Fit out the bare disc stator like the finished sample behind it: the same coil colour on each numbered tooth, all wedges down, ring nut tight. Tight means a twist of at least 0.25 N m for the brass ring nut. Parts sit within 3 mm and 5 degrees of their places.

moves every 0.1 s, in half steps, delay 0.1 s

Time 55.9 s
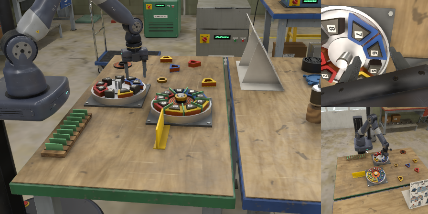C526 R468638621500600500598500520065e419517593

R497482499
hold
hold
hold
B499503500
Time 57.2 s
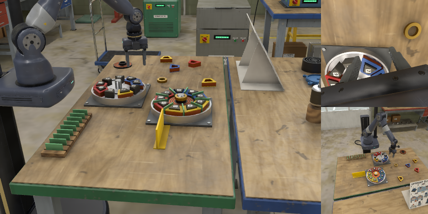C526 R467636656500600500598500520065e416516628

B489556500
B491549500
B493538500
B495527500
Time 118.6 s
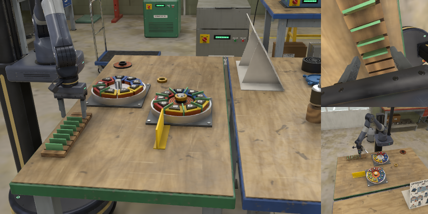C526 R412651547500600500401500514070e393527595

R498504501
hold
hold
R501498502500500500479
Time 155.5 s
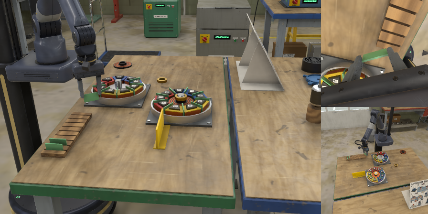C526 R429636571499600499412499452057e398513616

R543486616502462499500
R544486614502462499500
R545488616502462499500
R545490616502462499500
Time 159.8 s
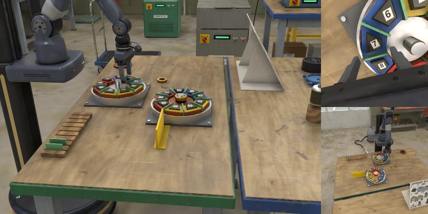C526 R454645636500600500469500405070e415511647

R480468452500514500500
R469472418500526500500
R459486394500534500500
R456496382500536500500
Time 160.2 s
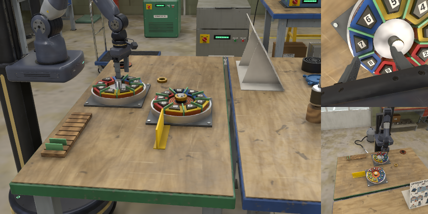C526 R449639624500600500456500410070e408508639

R453500379498538501500
R453500379498538501500
R454500376498538501500
R455502378498536501500
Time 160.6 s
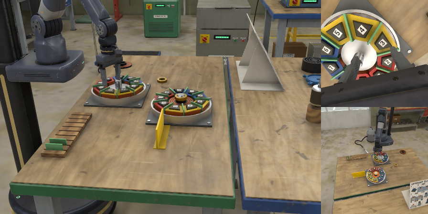C526 R440639597500600501433500426070e403510626

R454502376498538501500
R453504379498538501500
R455504378498538501500
R454504376498538501500
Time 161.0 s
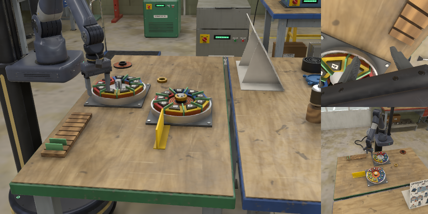C526 R430639571500600500415500448070e399515612

R455506378500538500500
R455508380500538500500
R455508378498538501500
R456508382498536501500
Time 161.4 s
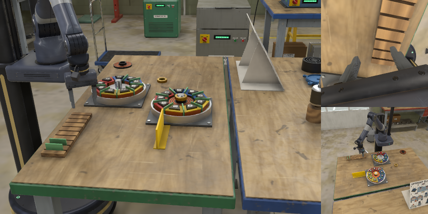C526 R420641544500600501403500475070e394525598

R455510380498538501500
R455512384497536499500
R460510396497532499500
R469508418498526501500
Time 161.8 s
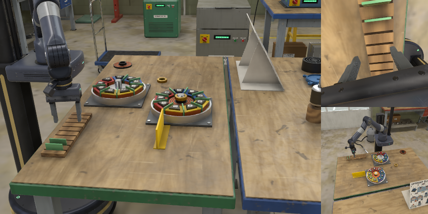C526 R410643518500600501400500502070e389539584

R478506440498520501500
R488504466498510501500
R495500489498504501500
hold
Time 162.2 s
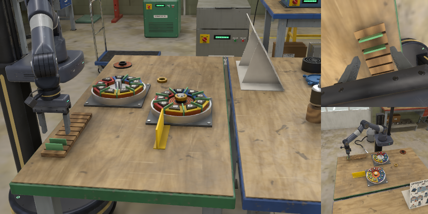C526 R406645507500600500401500514070e388547580

hold
hold
hold
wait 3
R500510504
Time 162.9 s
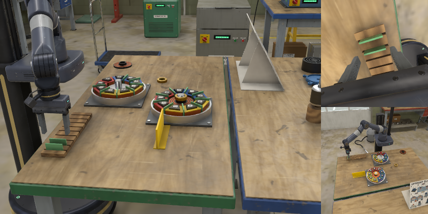C526 R406644507500600500401500514070e388546580

R500524504
R502532504
R501532502
R499522503
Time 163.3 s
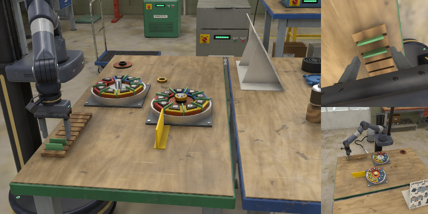C526 R406651507500600500401500514070e388550579

R498510501
R498504501
hold
R501498502
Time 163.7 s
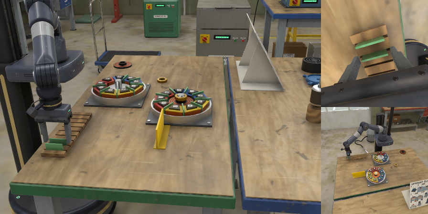C526 R406653507500600500401500514070e388551578

R501498502500500500479
R501500502
hold
hold
hold
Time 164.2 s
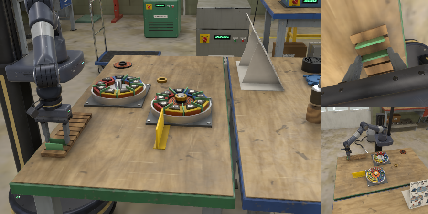C526 R406653507500600500401500514057e388551578

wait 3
R499490503
R499478503
R499464503
R500454506
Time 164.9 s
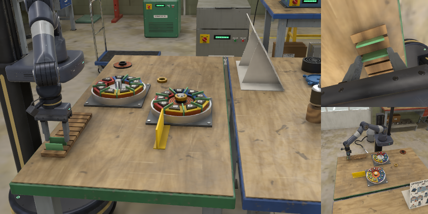C526 R406650507500600500401500514057e388548579

R507448527500506500500
R514452557502512499500
R524464590500520500500
R529480613500526500500
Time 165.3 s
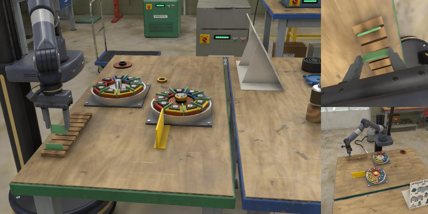C526 R408640515500600500402500520057e389535587

R532486627500528500500
R533486629502528499500
R531488623502528499500
R532488627502530499500
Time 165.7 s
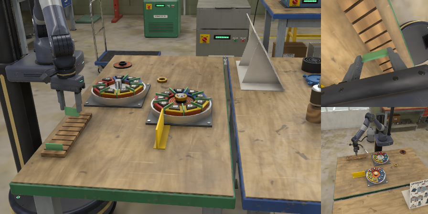C526 R415637542500600500409500541057e392520602

R532488625502530499500
R531488623502528499500
R531488623502528499500
R533488623500530500500
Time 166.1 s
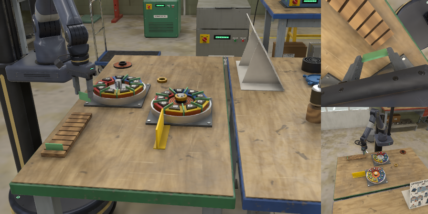C526 R422635569500600500420500560057e394510618

R533488625499530498500
R532488625501528497500
R532488625502528499500
R533490623502528499500
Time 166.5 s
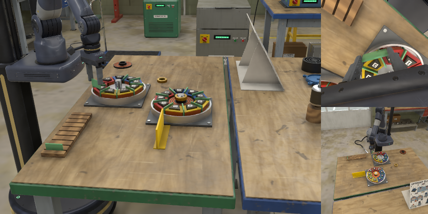C526 R429632597500600499435501576057e395504633

R533494623502528499500
R532500621504528498500
R531512613504526498500
R526522595502522499500
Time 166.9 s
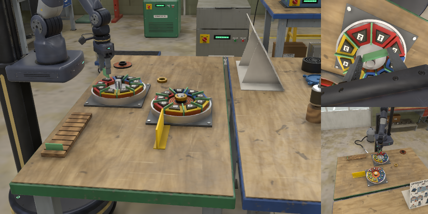C526 R435631620500600499450501587057e395502643

R520526570502516499500
R513524542502510499500
R508516519502506499500
hold
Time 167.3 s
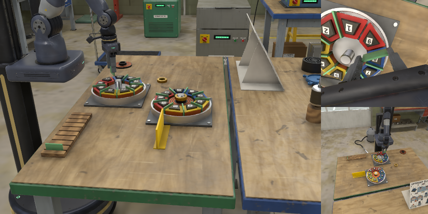C526 R439637636500600500462500593057e402504648

hold
hold
hold
hold
R498500496
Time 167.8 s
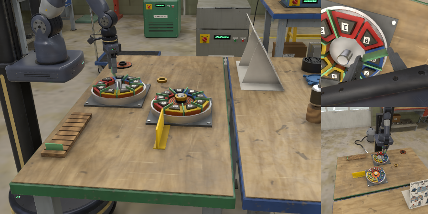C526 R440637637500600500463500593057e402504648

hold
hold
hold
R498508501
R498518501
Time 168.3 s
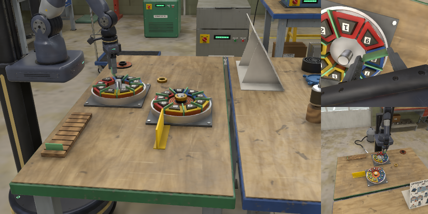C526 R440637636500600500463500593057e402504648

R497522499
R497522499
R498522501
R500524500
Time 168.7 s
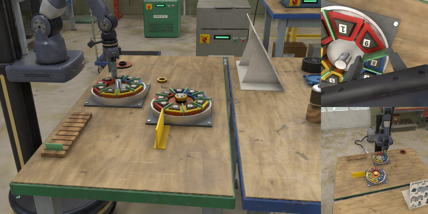C526 R439643636500600500463500593057e408507646

R500522500
R500516500
R500508500
hold
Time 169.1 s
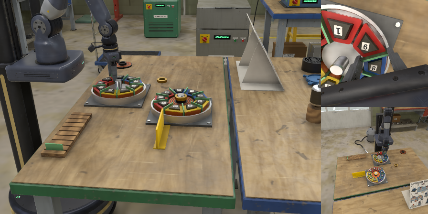C526 R439647636500600500463500593057e412509645

hold
R500500500500500500514
R500498500500500500513
R499494498
